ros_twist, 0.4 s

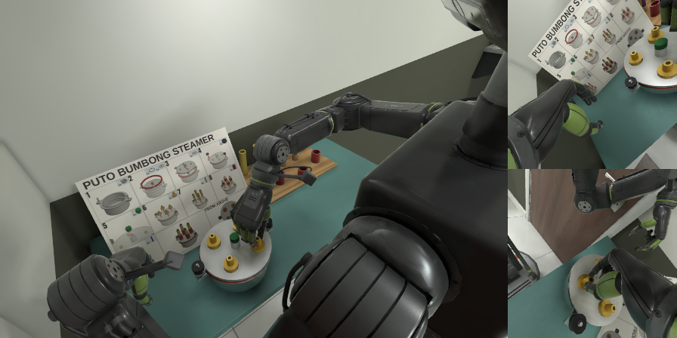R 317 116 944, 0 0 -100, -27 96 0, 2, tips 16 36 124, 15 61 125, 6 45 69, -10 41 62, -22 41 56. L 369 369 972, 0 0 -100, -93 36 0, 41, tips 15 -19 124, 23 -75 125, 6 -75 125, -10 -40 66, -22 -39 60. Base. Camera 11 356 1470, 61 -49 -62, -66 -75 -6

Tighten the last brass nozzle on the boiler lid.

right_twist: {linear: {x: 0.000, y: 0.000, z: 0.000}, angular: {x: 0.00, y: 0.00, z: 0.00}}
right_gripper: {position: 0.010}
right_thumb: {thumb_x: -0.024, thumb_y: -0.007, thumb_z: 0.000}
right_index: {index_x: 0.020, index_y: 0.005, index_z: 0.000}
right_middle: {middle_x: 0.000, middle_y: 0.000, middle_z: 0.000}
right_ring: {ring_x: 0.000, ring_y: 0.000, ring_z: 0.000}
right_little: {little_x: 0.000, little_y: 0.000, little_z: 0.000}
left_twist: {linear: {x: 0.000, y: 0.000, z: 0.000}, angular: {x: 0.00, y: 0.00, z: 0.00}}
left_gripper: {position: 0.041}
left_thumb: {thumb_x: 0.000, thumb_y: 0.000, thumb_z: 0.000}
left_index: {index_x: 0.000, index_y: 0.000, index_z: 0.000}
left_middle: {middle_x: 0.000, middle_y: 0.000, middle_z: 0.000}
left_ring: {ring_x: 0.000, ring_y: 0.000, ring_z: 0.000}
left_little: {little_x: 0.000, little_y: 0.000, little_z: 0.000}
cmd_vel: {linear: {x: 0.000, y: 0.000}, angular: {z: 0.000}}
